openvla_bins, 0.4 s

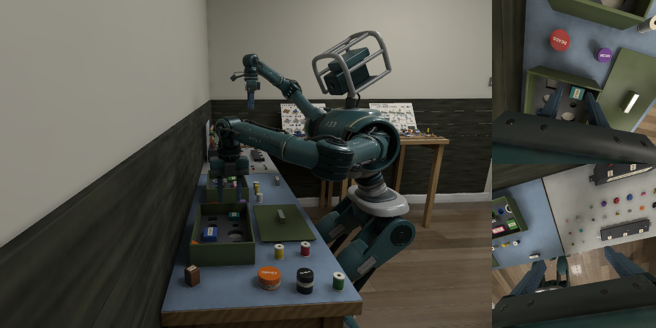R 23 -284 1385, 0 97 26, -7 -26 96, 110. L -49 99 851, 0 97 26, 99 -3 11, 42. Base. Camera 400, 0 -97 -26

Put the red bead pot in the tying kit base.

128 128 128 128 128 128 255 91 131 181 128 100 121 122 128 128 128
